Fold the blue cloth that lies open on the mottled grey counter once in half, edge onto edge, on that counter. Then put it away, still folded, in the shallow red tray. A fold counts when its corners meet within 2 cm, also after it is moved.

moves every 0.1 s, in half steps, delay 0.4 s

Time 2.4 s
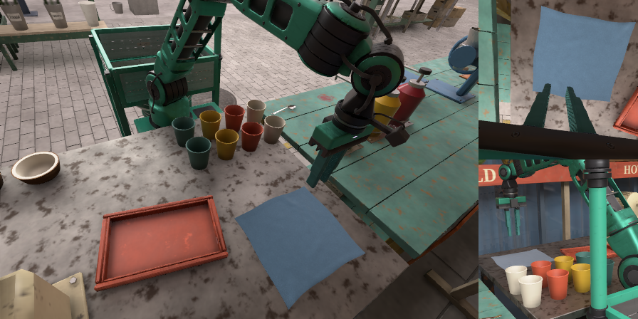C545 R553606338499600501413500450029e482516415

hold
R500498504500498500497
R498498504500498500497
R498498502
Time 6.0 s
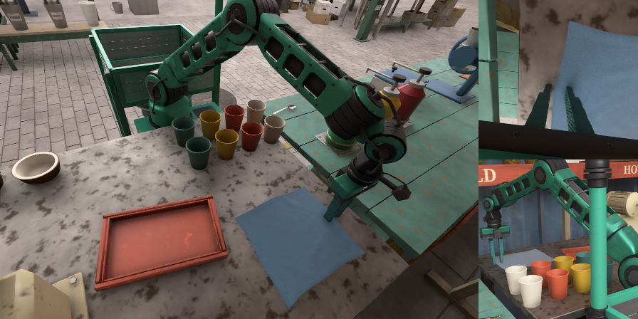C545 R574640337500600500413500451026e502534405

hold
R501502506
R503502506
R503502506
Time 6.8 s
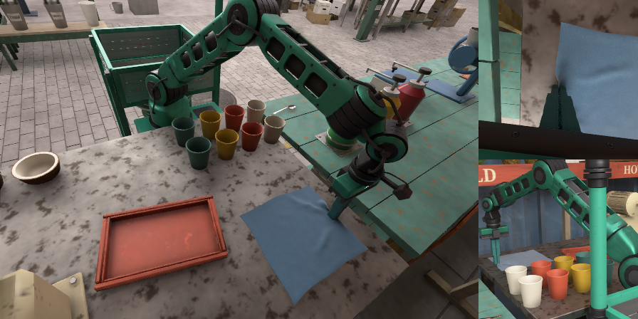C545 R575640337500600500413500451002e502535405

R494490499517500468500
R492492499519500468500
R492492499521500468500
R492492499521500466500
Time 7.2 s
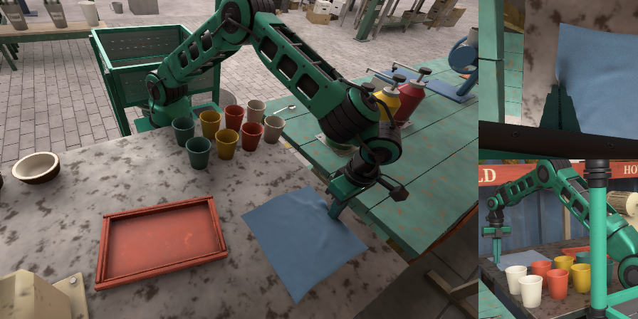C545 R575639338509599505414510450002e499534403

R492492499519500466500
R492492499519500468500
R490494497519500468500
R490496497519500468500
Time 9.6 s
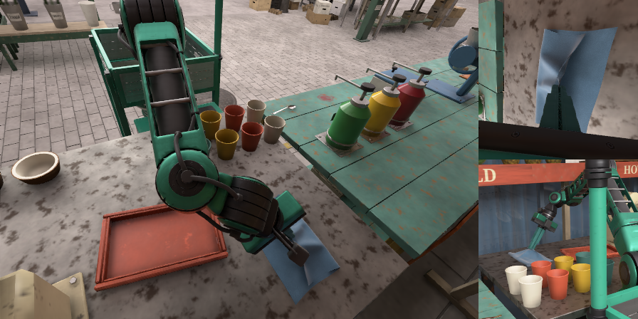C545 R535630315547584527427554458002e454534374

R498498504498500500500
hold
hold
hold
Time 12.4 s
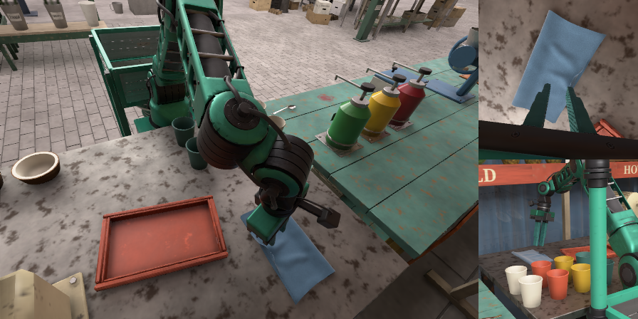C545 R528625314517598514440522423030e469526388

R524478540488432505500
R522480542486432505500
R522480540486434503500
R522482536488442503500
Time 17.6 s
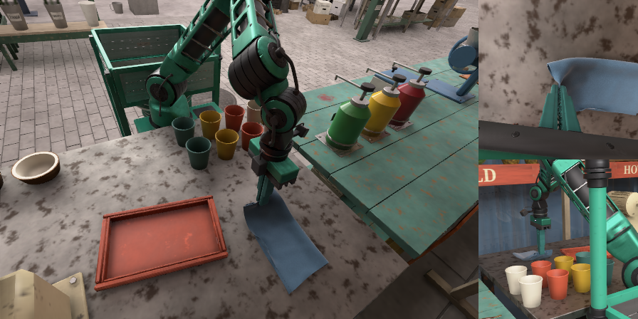C545 R522629339502600497548496413003e498519430

R514412476502536498500
R514412478502536498500
R512412477502536500500
R514418478500536500500
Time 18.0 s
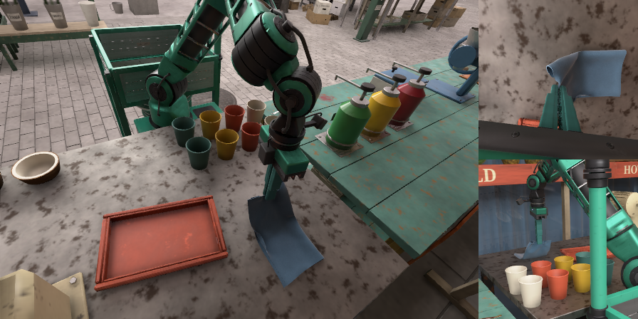C545 R524615334501600496530496405003e492517427

R510420477500536498500
R506422479500536498500
R492430481502536498500
R478442482502534498500
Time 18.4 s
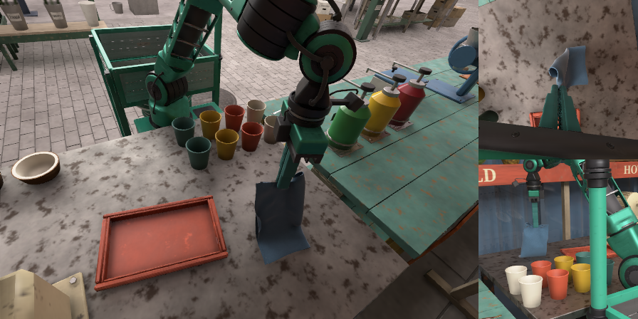C545 R527597329500600497503497400003e481514417

R454456483502532500500
R434470483500532500500
R414482483500532500500
R402492486500530500500
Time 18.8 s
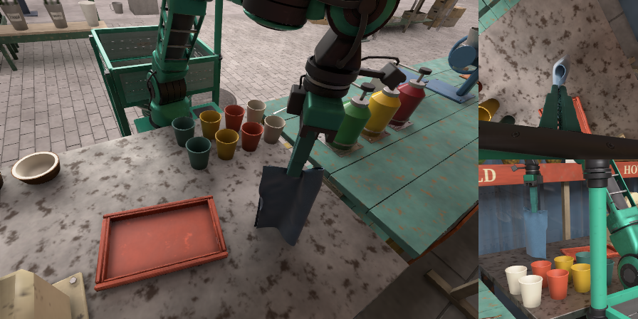C545 R527580323501600497476497403003e468514405

R396500484500528500500
R392498487500528500500
R394498487502528502500
R394498485500530502500
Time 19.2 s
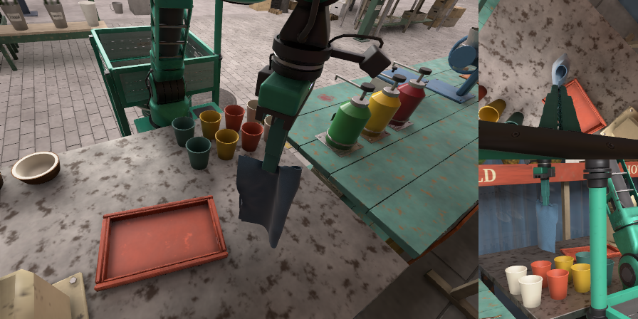C545 R512575319500600498454498411003e459511405

R396498484500530500500
R394496487500528500500
R394498485500530500500
R394496485500530502500
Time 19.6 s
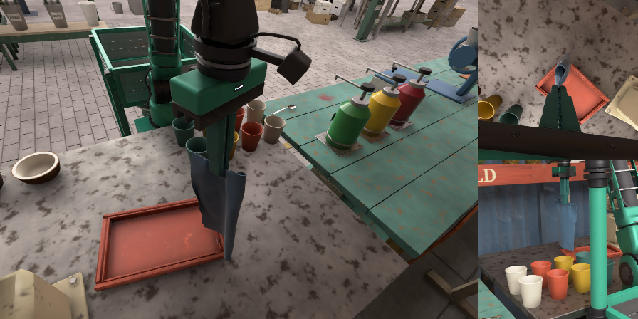C545 R489575315500600499436499423003e451508409

R392496485500530502500
R394496487500528500500
R396496486500528500500
R404498486502528500500
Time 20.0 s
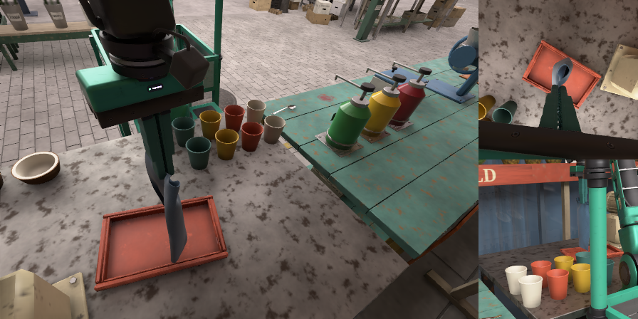C545 R466574311500600499420499440002e443506411

R416498486500524500500
R431498491500518500500
R453496495500512502500
R470498497500508502500e494520460
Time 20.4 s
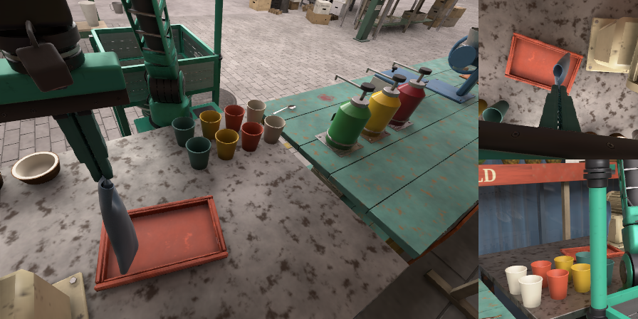C545 R444574308500600500409500458002e435506410

hold
R494498503500502498500
R498498502
hold
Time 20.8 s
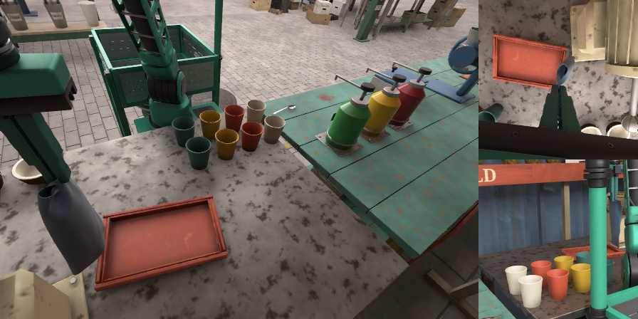C545 R431574306500600500405500469002e429507408

hold
hold
hold
hold
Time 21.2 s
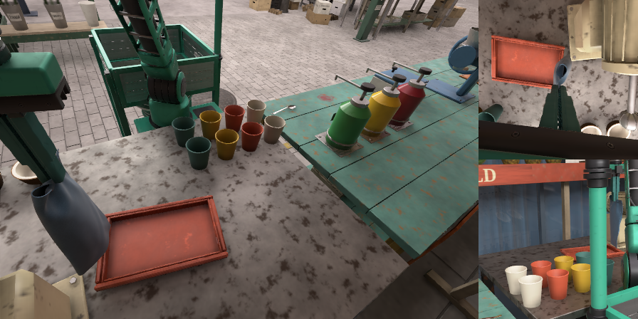C545 R430574305500600500404500471002e428507407

R500498502
hold
hold
hold
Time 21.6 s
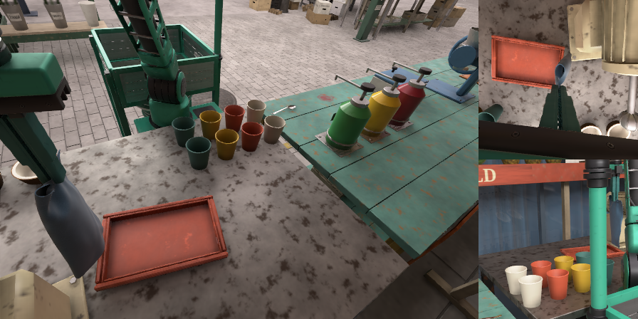C545 R430574305500600500404500470002e428507407

hold
hold
hold
hold
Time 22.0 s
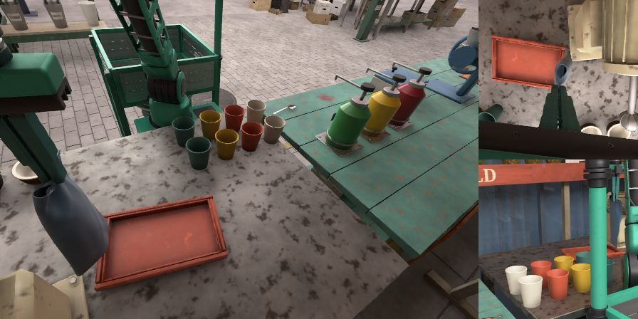C545 R430574305500600500404500470002e428507407

hold
hold
hold
hold
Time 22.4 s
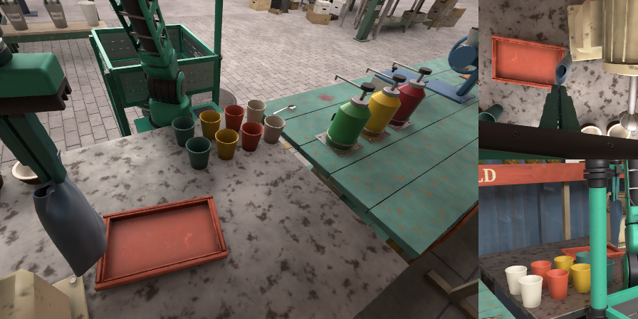C545 R430574305500600500404500470002e428507407

hold
hold
hold
hold
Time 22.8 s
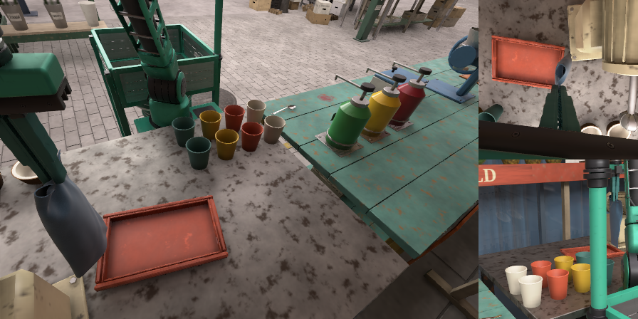C545 R430574305500600500404500470002e428507407

hold
hold
hold
hold
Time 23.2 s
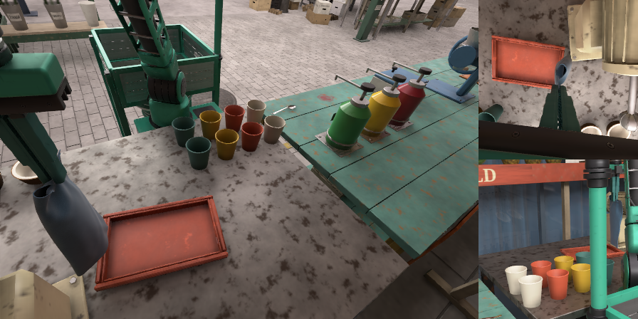C545 R430574305500600500404500470002e428507407

hold
hold
hold
hold
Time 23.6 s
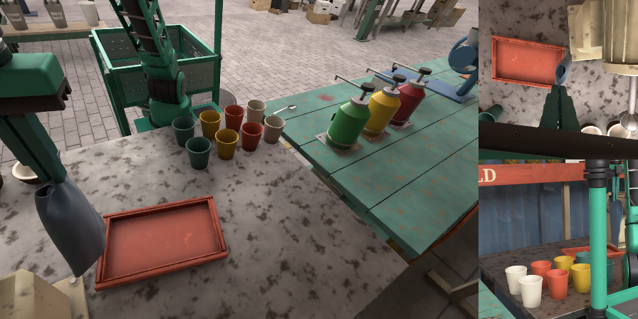C545 R430574305500600500404500470002e428507407

hold
R502510504
R511524505
R521538506
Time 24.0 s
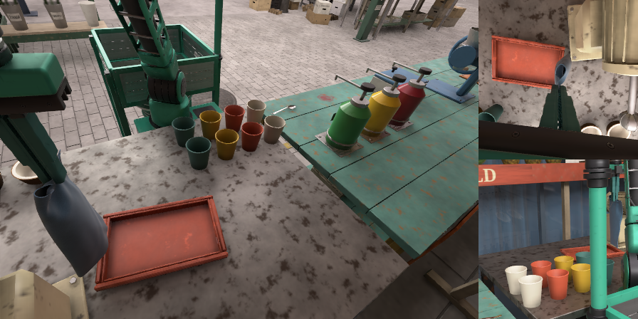C545 R430574305500600500404500470002e428507407

R531548509498500502500
R544544514499500506500
R554536519497500508500
R556534520497500508500
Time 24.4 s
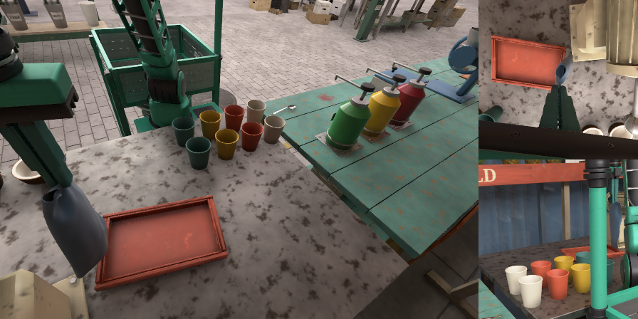C545 R432578306500600500404500470002e430507407

R561536522497500510500
R563540524495500513500e577510508
R565542524493500515500e577512510
R563546524494500517500
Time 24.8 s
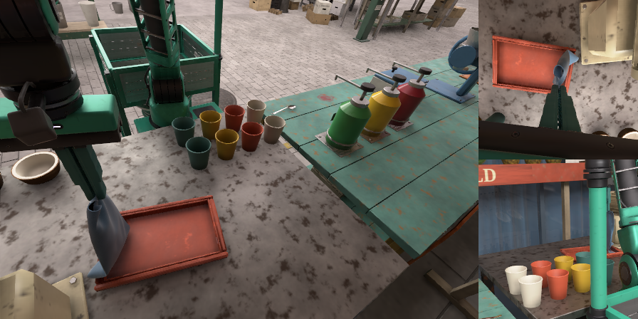C545 R441587308497600499405497470002e443506410

R563552522496500517500
R561556522494498519500
R558558520494498519500
R554556521494500519500
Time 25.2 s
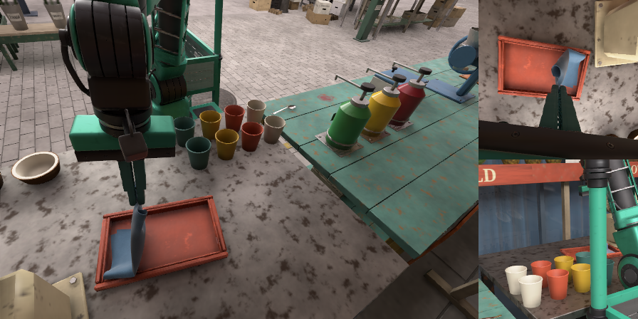C545 R454596312489599496405488471002e457505417

R554556521492500521500
R552552519492500523500
R548548517492500523500
R538544514494500521500
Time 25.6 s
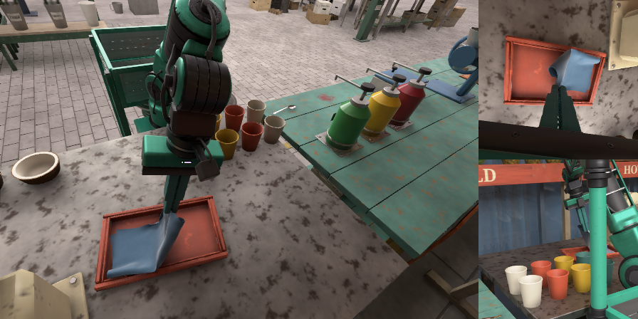C545 R468610316475596492408473471002e472508422

R527536513494500517500
R519532510495500513500
R519532508495500511500
R515528507497500510500
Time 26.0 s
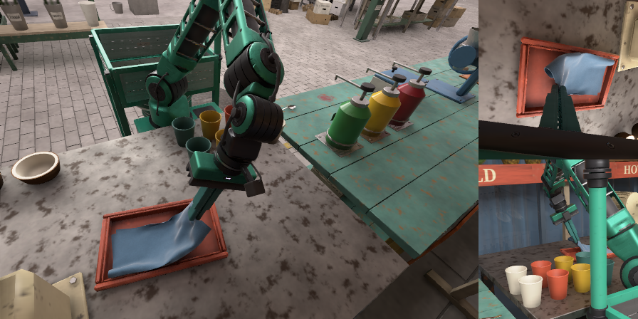C545 R479622320459590487414457473002e489515425

R513524507497500508500
hold
R500500502
R498498502500500500500
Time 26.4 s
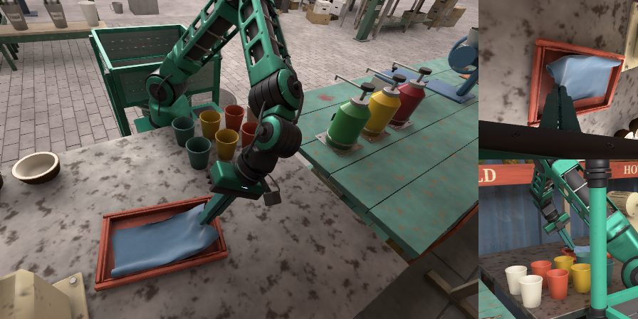C545 R484630322450585484418448475002e500522427

hold
hold
hold
R498496502500500500517
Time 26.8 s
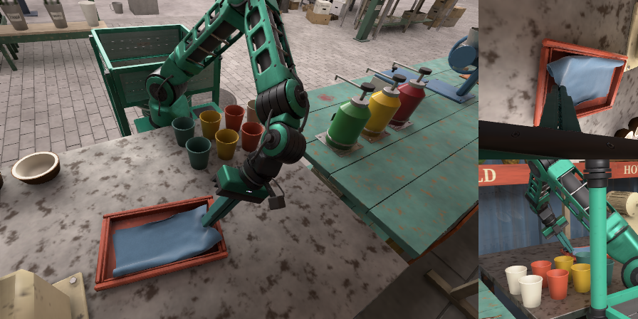C545 R485632322448584484420446475002e504525427

hold
hold
hold
R502494502
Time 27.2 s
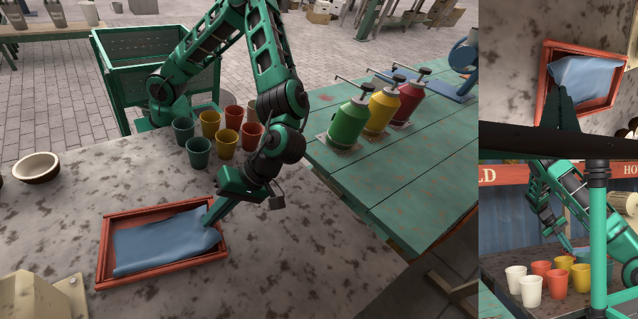C545 R485632322448584484420446475002e504525427

R508484503
R515472507500500500506
R517458512
R516446516502500496532
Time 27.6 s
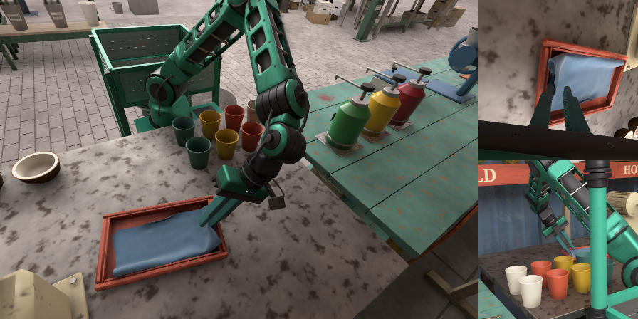C545 R485632322448584484420446475019e504525427

R510432521505500485500
R498422524506500477536
R493414529507500473500
R493414531509500471530
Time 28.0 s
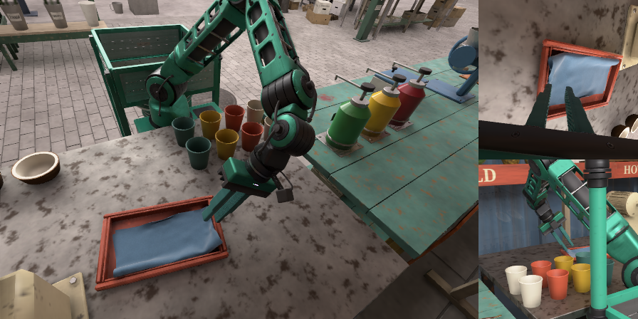C545 R488627323448584484420446475025e503524429

R491422529508500475500
R491434525506500479510
R496452521505500485500
R495468513503500492500
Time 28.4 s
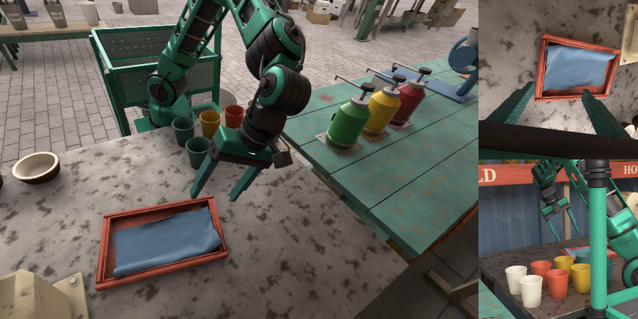C545 R489609329464592488412462472106e488512433

R499484508502500496500
hold
hold
hold
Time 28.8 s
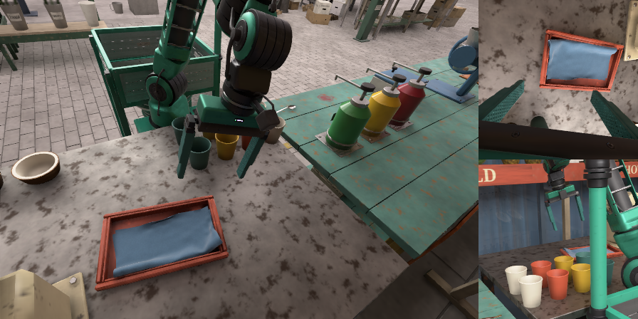C545 R487597332476597492408475471127e470504436

hold
hold
hold
hold
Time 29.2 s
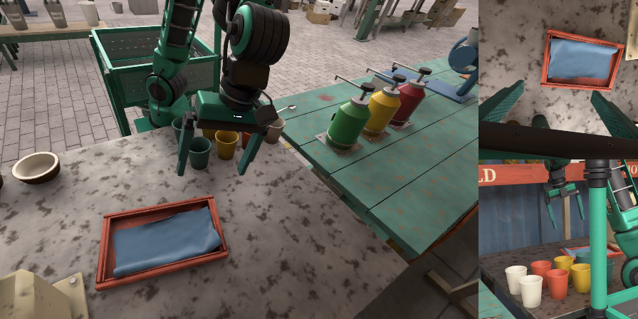C545 R487596333478597493407477471127e468503436

hold
hold
hold
hold
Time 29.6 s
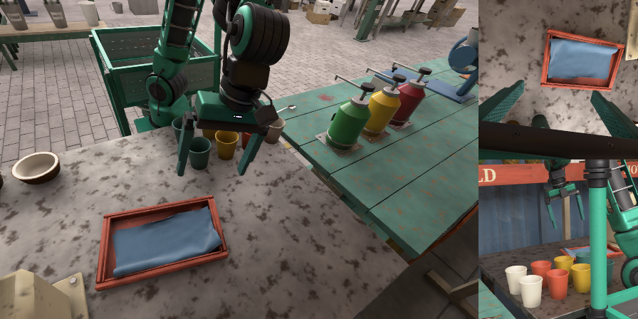C545 R487596333478597493407477471127e468503436

hold
hold
hold
hold
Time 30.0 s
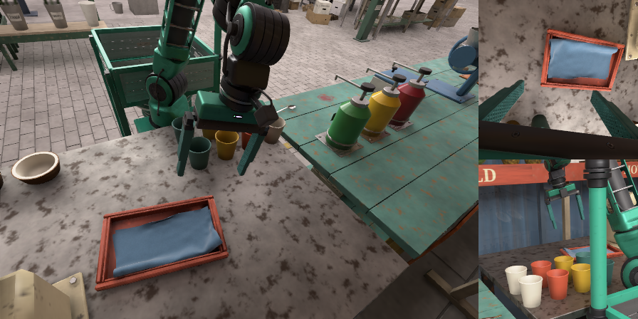C545 R487596333478597493407477471127e468503436

hold
hold
hold
hold
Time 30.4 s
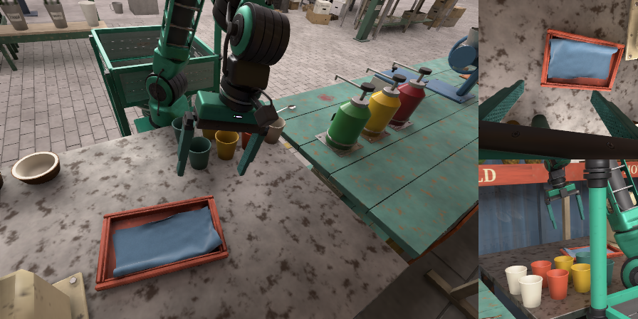C545 R487596333478597493407477471127e468503436

done
